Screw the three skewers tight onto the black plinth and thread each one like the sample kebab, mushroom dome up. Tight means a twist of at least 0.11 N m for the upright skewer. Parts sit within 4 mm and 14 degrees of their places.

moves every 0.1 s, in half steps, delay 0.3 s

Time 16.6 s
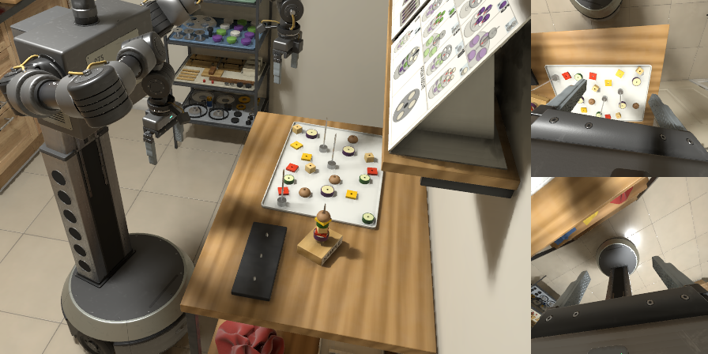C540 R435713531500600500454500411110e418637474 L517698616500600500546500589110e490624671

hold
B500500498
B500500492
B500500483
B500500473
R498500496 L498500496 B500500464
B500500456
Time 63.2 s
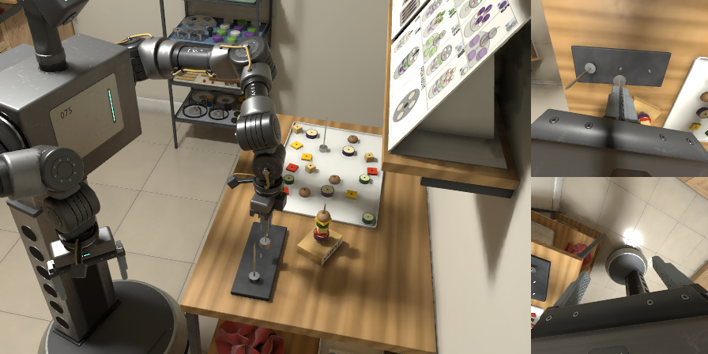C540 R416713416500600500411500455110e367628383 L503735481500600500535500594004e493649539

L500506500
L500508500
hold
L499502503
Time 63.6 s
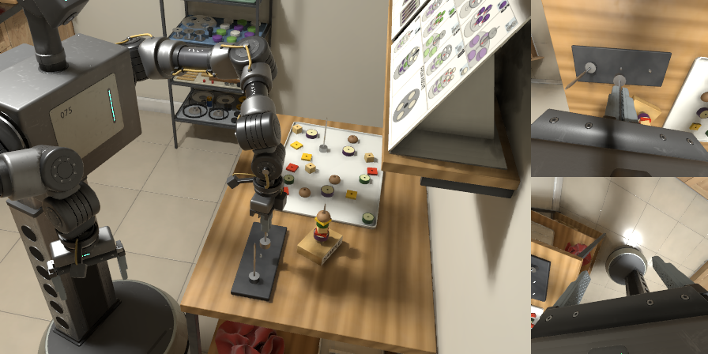C540 R416713416500600500411500455110e367628383 L503735481500600500535500594004e493649539

hold
hold
L500500500
hold
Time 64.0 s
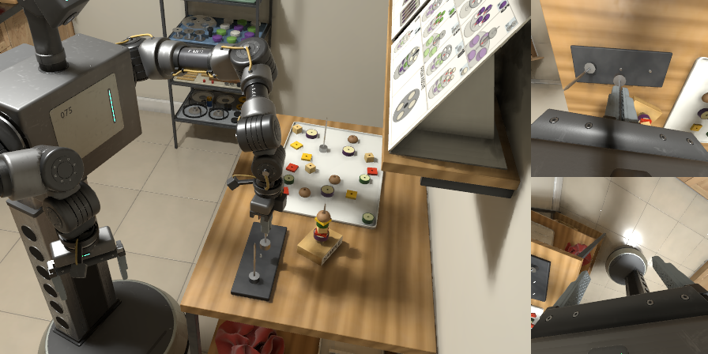C540 R416713416500600500411500455110e367628383 L503736481500600500535500594004e493650539

L496508502
L487522506
L484534508
L487538506
L493534503
L498526501
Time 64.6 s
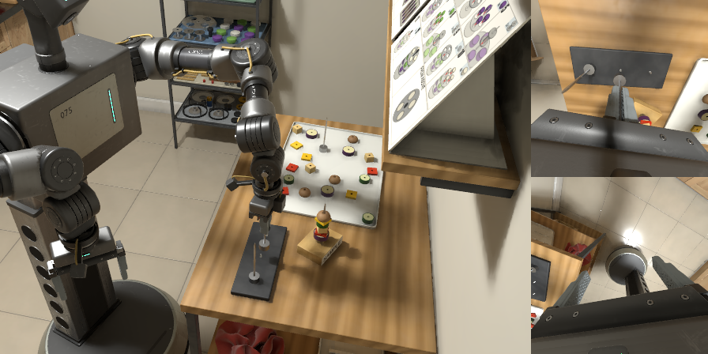C540 R416713416500600500411500455110e367628383 L502738482500600500535500594004e493651540

L500520500
L500516500
L498514501
hold
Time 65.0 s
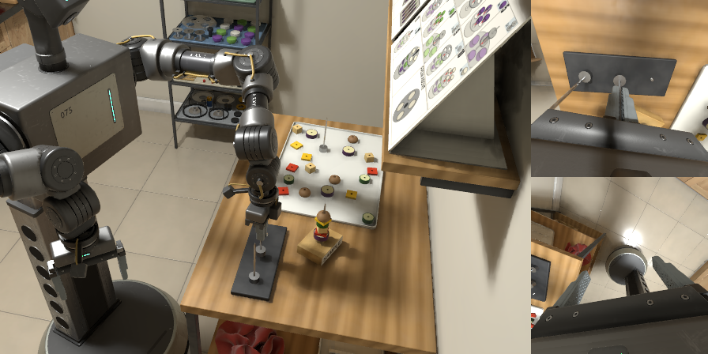C540 R416713416500600500411500455110e367628383 L500745483500600500535500594004e494656540

hold
L498504501500548500500e496486495
L498506501500598500500
L498506501500628500500
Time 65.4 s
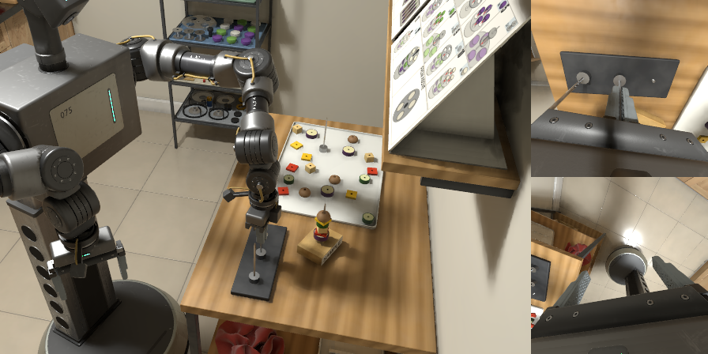C540 R416713416500600500411500455110e367628383 L501747482500600500535500594004e495658540

L498506501500632500500e490470492
L498506501500630500500
L498506501500632500500
L498506501500632500500
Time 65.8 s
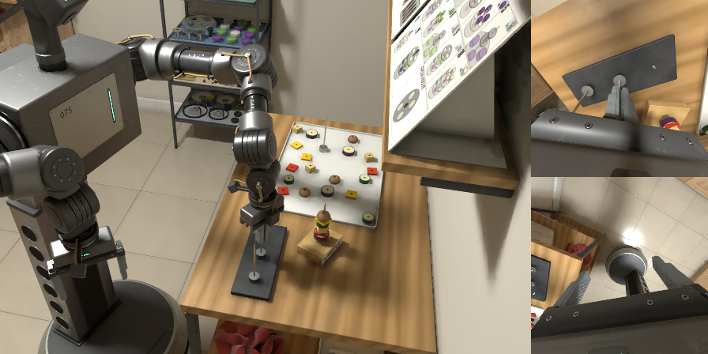C540 R416713416500600500411500455110e367628383 L500747482500600500577500564004e494654539

L498506501500634500500
L498506501500632500500e495490494
L498506501500632500500e498498496
L498506501500632500500e502506499
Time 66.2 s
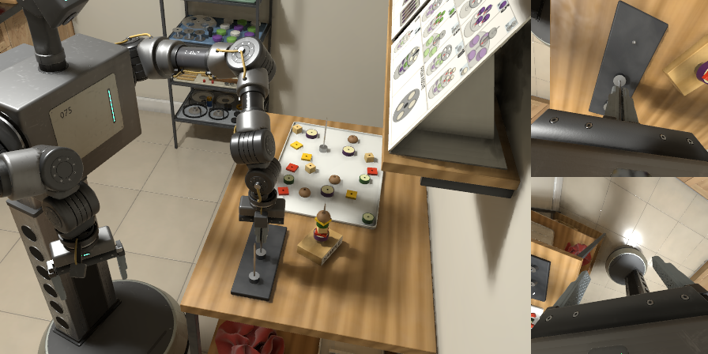C540 R416713416500600500411500455110e367628383 L500747482500600500598500482004e491648537

L498506501500630500500e503508501
L498506501500632500500
L499506503500632500500e500500500
L499504503500632500500e501500502
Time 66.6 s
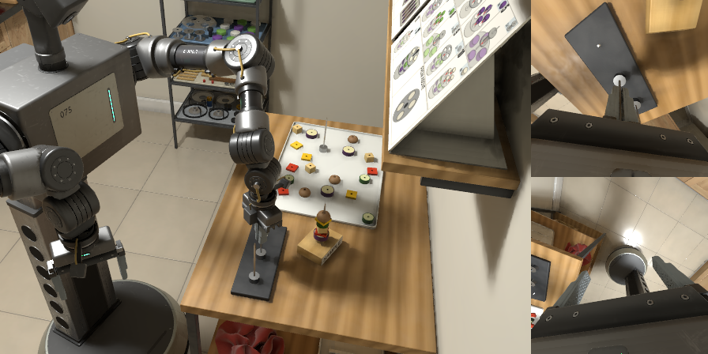C540 R416713416500600500411500455110e367628383 L500747482500600500548500412004e490646536

L499504503500630500500e503506501
L498504501500632500500e501502502
L500504500500630500500e501502502
L500504500500632500500e500502500
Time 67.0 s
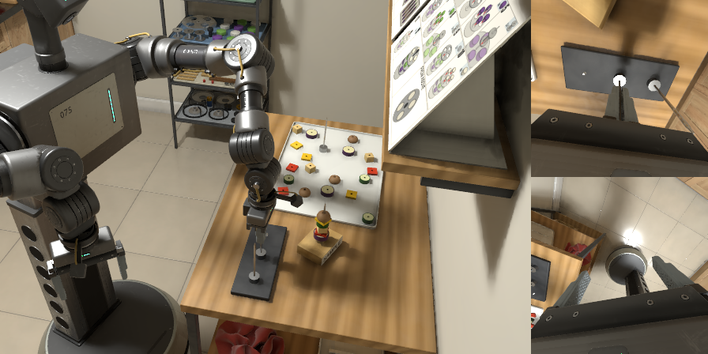C540 R416713416500600500411500455110e367628383 L500747483500600500463500407004e490646536

L500504500500632500500e501500502
L500504500500632500500e503506501
L500504500500632500500e503506501
L500504500500632500500e501502502
